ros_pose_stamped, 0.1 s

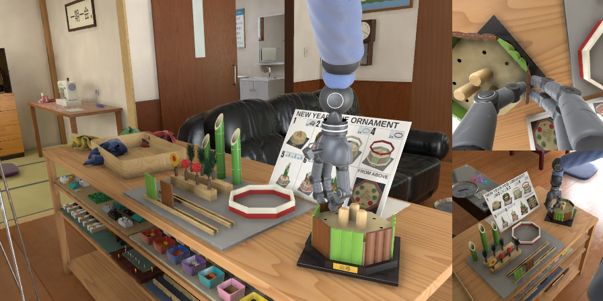R 768 -497 101, 3 4 -100, 39 92 5, 3, tips 0 -12 176, 15 13 178, -15 13 178. Camera -20 -967 476, 66 71 -25, 73 -69 -4
pose: {position: {x: 0.7684, y: -0.4972, z: 0.1009}, orientation: {x: 0.201, y: 0.979, z: 0.022, w: 0.010}}
gripper: {position: 0.0025}
thumb: {thumb_x: 0.0000, thumb_y: -0.0122, thumb_z: 0.1764}
index: {index_x: 0.0152, index_y: 0.0129, index_z: 0.1782}
middle: {middle_x: -0.0152, middle_y: 0.0127, middle_z: 0.1783}

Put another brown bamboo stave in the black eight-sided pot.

pose: {position: {x: 0.7680, y: -0.4978, z: 0.0998}, orientation: {x: 0.201, y: 0.979, z: 0.022, w: 0.011}}
gripper: {position: 0.0062}
thumb: {thumb_x: 0.0000, thumb_y: -0.0153, thumb_z: 0.1764}
index: {index_x: 0.0152, index_y: 0.0154, index_z: 0.1782}
middle: {middle_x: -0.0152, middle_y: 0.0152, middle_z: 0.1782}
